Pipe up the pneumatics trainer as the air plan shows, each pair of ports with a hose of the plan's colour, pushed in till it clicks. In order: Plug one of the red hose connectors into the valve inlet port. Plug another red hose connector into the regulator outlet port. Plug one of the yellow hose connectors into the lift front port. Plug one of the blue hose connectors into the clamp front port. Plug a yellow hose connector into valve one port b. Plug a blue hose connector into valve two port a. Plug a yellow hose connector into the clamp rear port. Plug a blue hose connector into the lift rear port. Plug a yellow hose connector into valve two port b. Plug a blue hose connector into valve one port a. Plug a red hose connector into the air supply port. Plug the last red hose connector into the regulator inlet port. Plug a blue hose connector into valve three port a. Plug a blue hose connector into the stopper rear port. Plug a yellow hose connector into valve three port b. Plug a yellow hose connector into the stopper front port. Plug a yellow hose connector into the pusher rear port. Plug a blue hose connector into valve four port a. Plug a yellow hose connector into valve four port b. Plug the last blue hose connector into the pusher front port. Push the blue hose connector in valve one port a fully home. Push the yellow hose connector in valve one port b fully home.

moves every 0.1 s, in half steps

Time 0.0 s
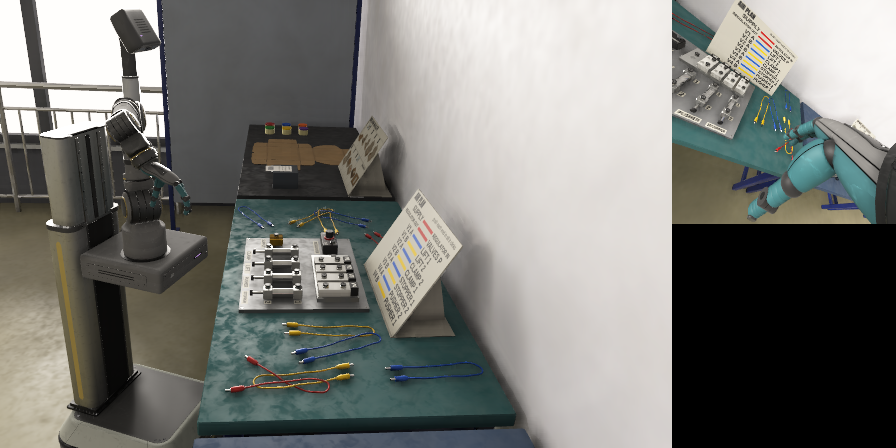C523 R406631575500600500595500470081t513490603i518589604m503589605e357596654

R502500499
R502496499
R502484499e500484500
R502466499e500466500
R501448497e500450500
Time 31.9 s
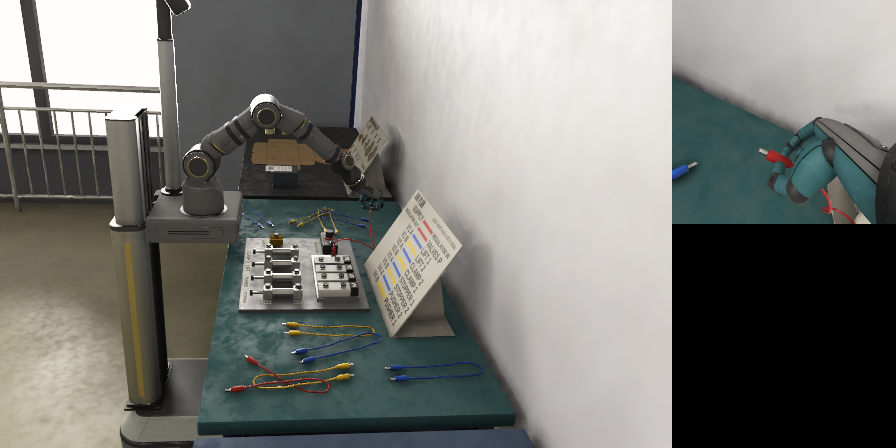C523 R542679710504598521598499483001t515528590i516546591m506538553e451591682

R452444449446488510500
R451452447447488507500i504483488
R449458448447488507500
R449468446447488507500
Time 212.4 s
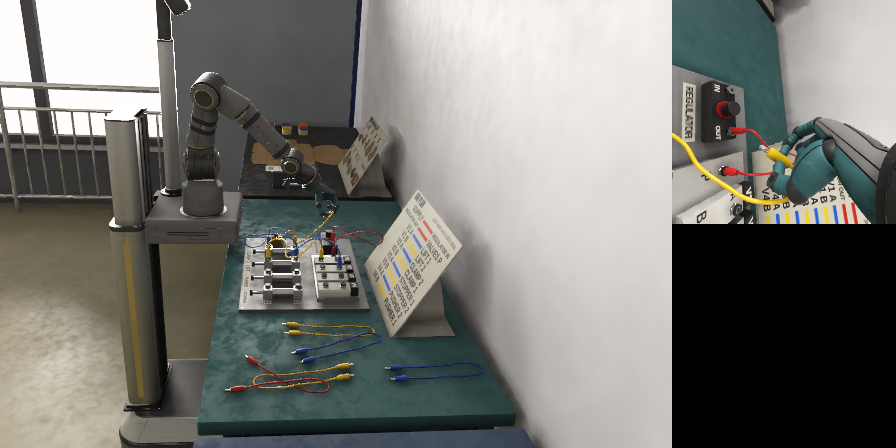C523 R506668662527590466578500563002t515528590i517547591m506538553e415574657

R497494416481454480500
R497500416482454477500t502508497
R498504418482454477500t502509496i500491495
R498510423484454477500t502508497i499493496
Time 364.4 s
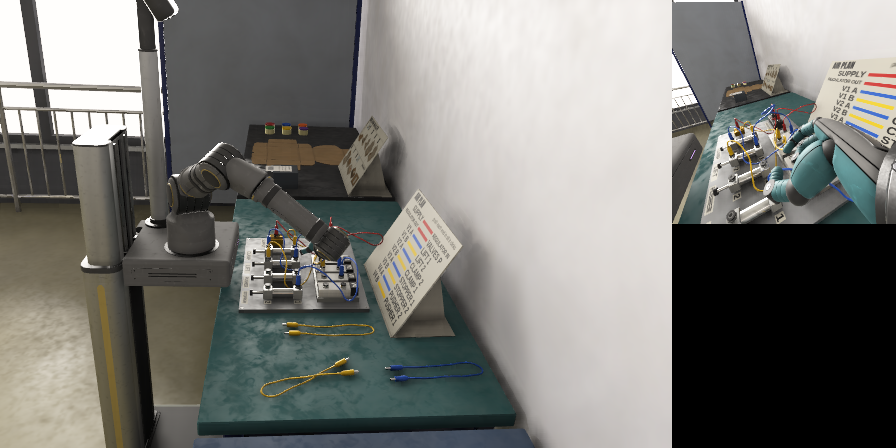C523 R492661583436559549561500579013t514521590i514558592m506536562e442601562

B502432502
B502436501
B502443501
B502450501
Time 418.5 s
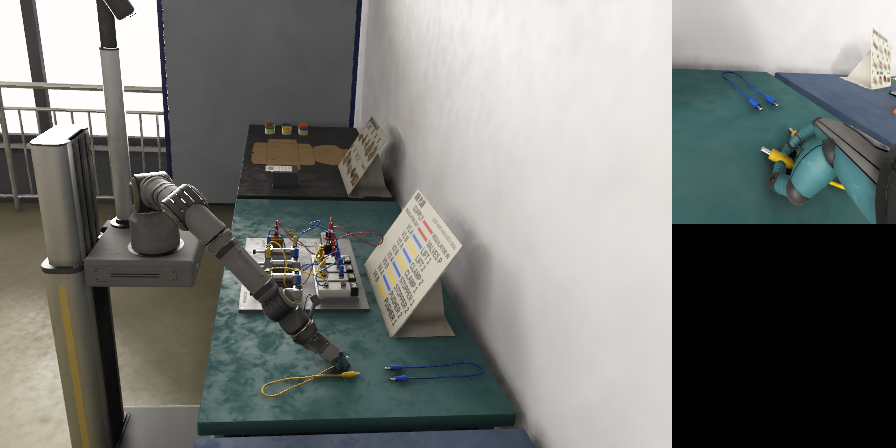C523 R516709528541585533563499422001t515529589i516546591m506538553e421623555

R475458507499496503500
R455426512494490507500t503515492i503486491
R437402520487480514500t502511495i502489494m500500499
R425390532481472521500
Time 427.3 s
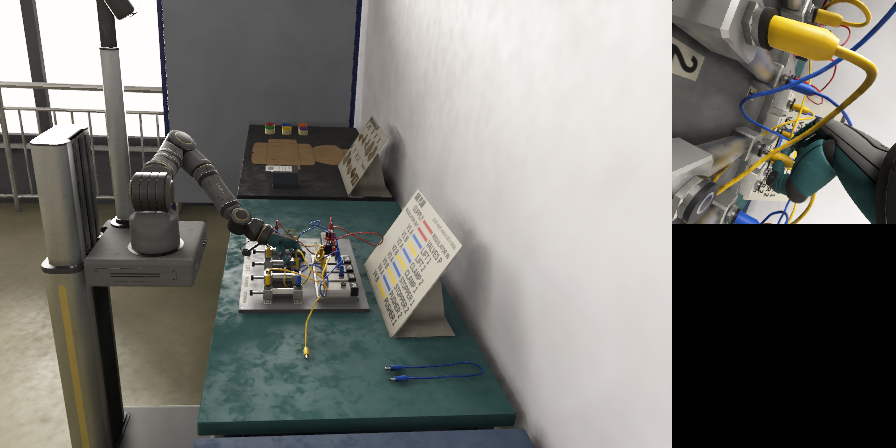C523 R484689621555550433579497562001t516529590i516546592m506538552e386622673

hold
hold
hold
hold
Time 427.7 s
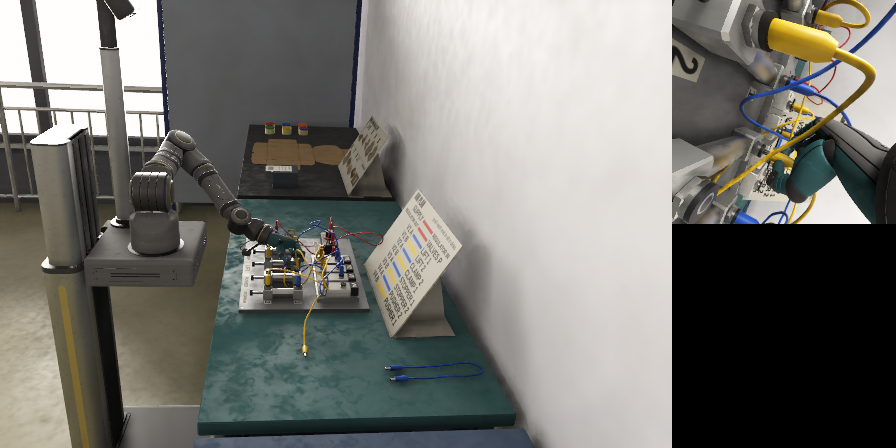C523 R484689621555550433579497562001t516529590i516546592m506538552e386622673

hold
hold
hold
hold
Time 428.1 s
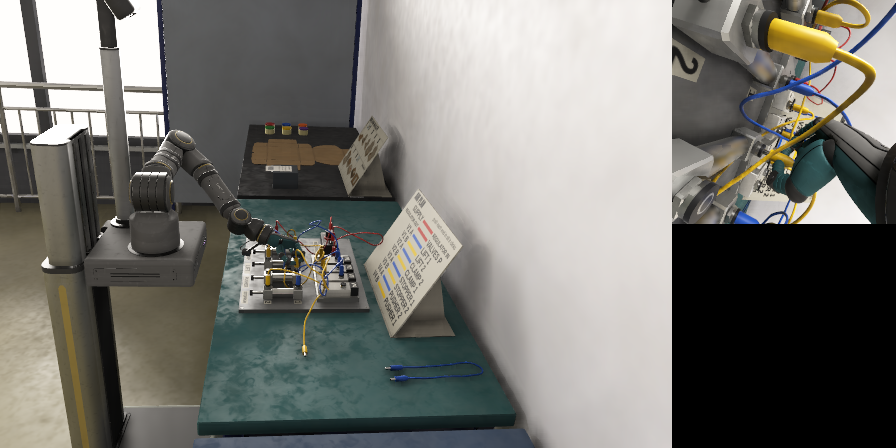C523 R484689621555550433579497562001t516529590i516546592m506538552e386622673

R503500501502500504500t503520487i504482486
R503500501503500507500
R504500500506500508500
R504500498507500510500
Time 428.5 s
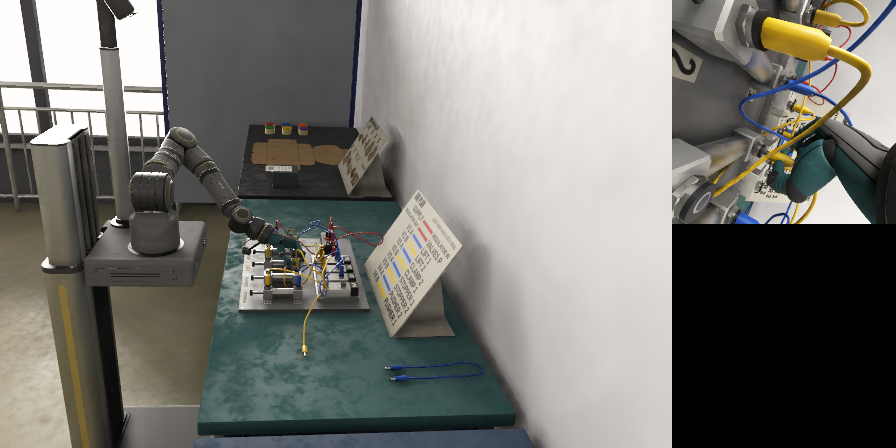C523 R485689621553552433579498562001t516529590i516546592m506538552e387619673

R504500498507500510500
R504500498507500510500
R504504498506500508500
R502508499
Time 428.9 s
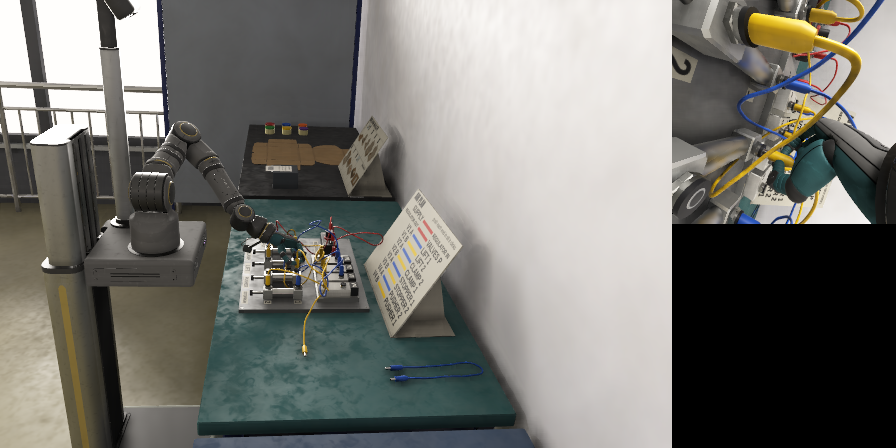C523 R485690621551557435579500562001t516529590i516546592m506538552e391614671

R502512499
R500516500
R500516500
R500518500
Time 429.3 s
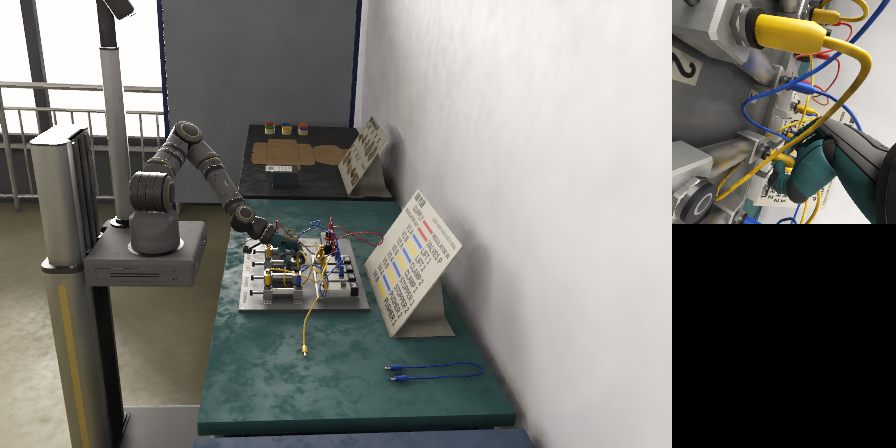C523 R485691621550557435579500562000t515529590i516546592m506538552e392614671

hold
hold
hold
hold
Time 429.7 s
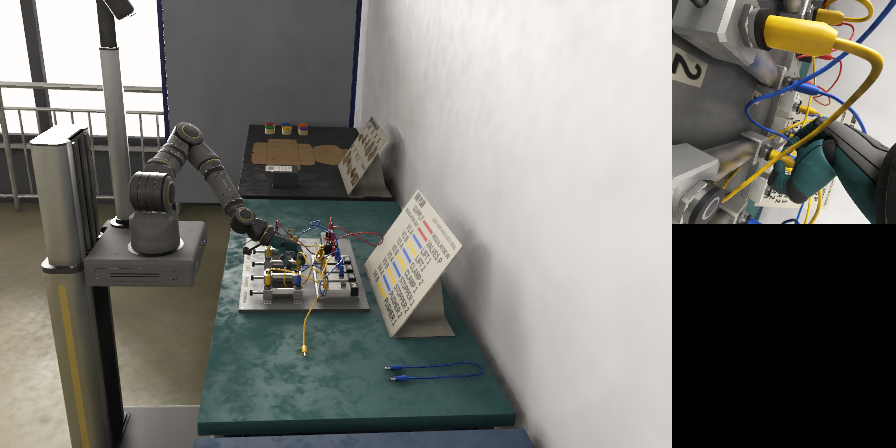C523 R485692621550558435579500562000t515529590i516546592m506538552e393615671

hold
hold
hold
R501502502
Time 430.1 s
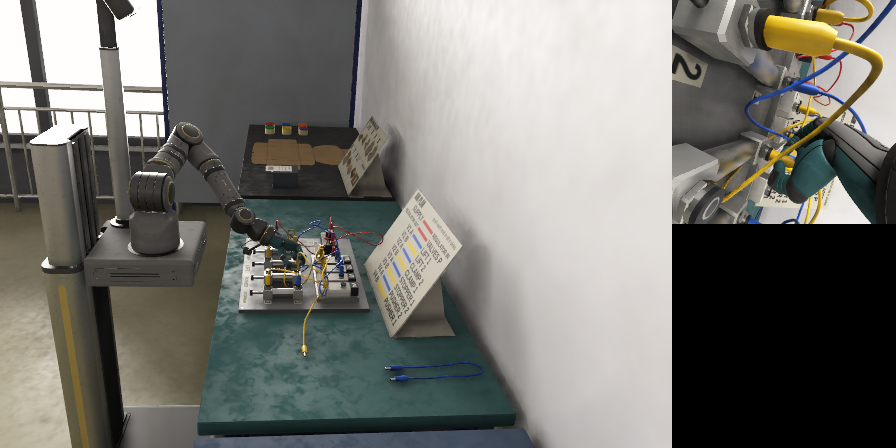C523 R485692621550558435579500562000t515529590i516546592m506538552e393615671

R501498502
R501494502
R501492502
hold
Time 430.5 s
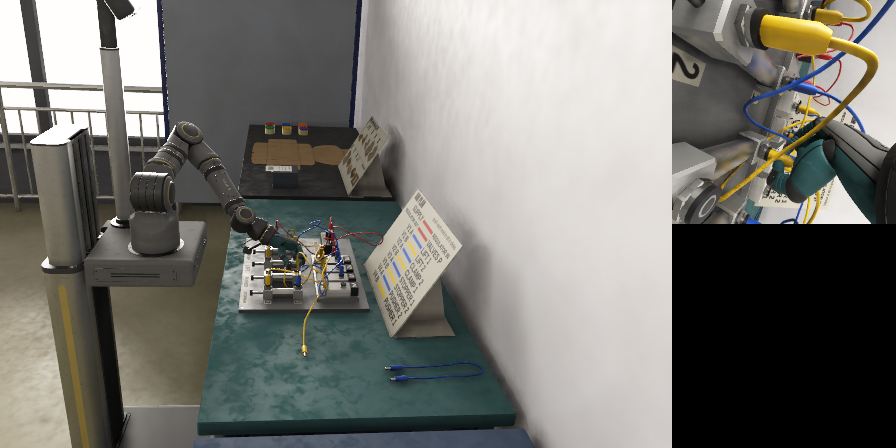C523 R485692621550558435579501562001t517529591i516546592m506538552e392614671

hold
hold
R500500500
hold
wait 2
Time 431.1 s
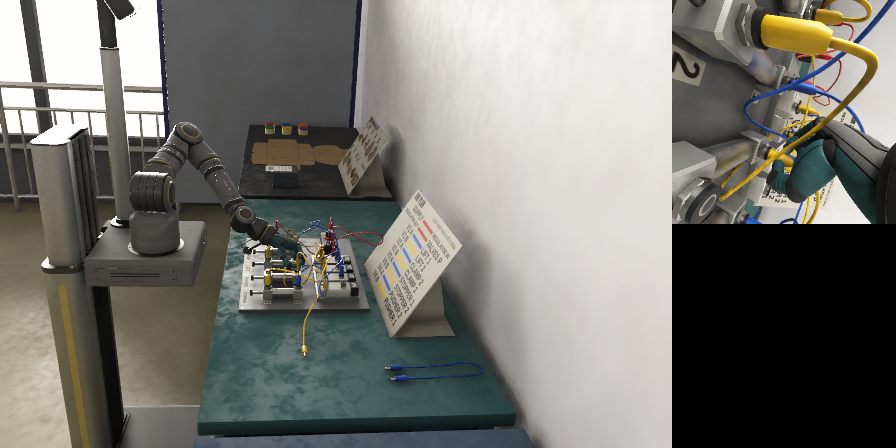C523 R485692620550557435579501562001t517529591i516546592m506538552e392615671

R502500499
hold
hold
hold
Rt502519488i504482487
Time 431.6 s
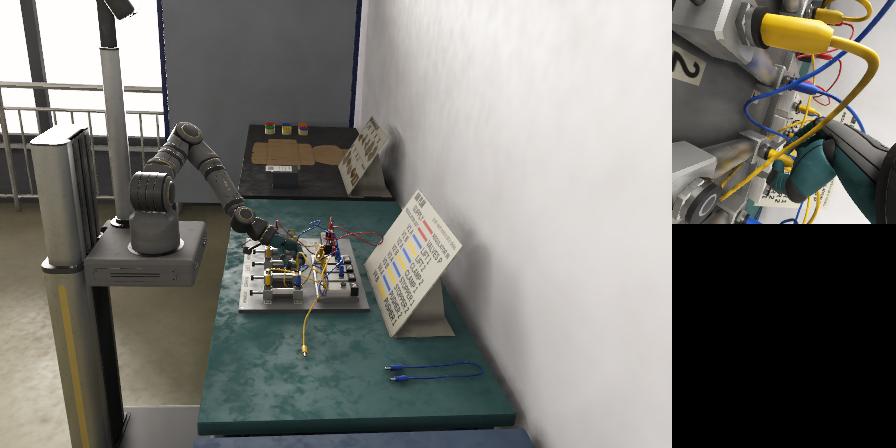C523 R485692620550557435579501562001t517529591i516546592m506538552e393615671

R500498500t501510495i502491495
R501496502t500499500i500499500
Ri499501500
Rt500499500i498501499
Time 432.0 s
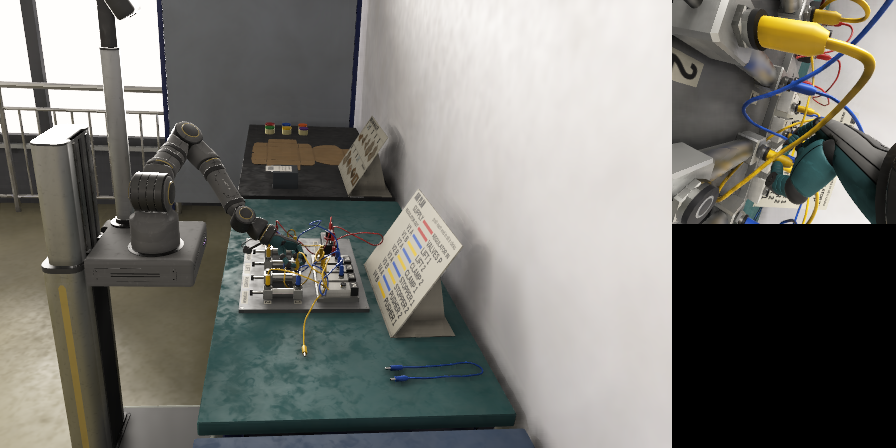C523 R485691621550558435579501562004t517527591i516548593m506538552e392614671

Rt500499499i499502499
Rt500497499i499503499
Rt498492500i498510499m500499504
Ri499508500m500500505
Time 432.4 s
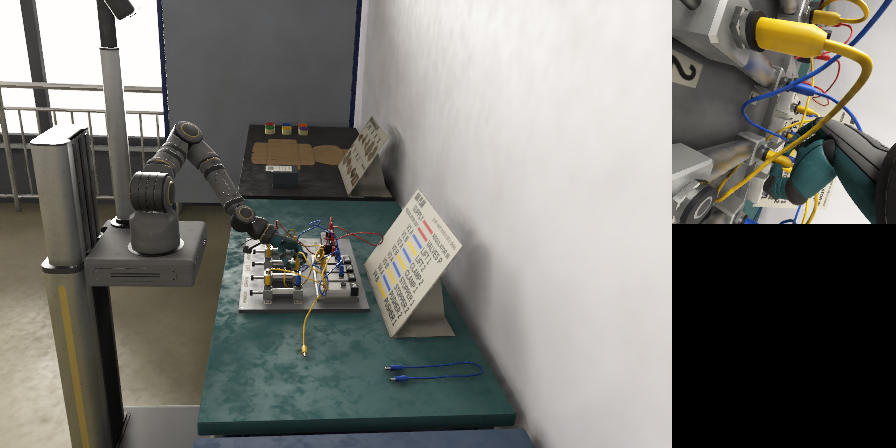C523 R485691621550558435579501562012t516522591i515554591m506537554e392614671

Rt498497500m500500505
Rt499501499m500500505
Rm500499504
Rm500499504
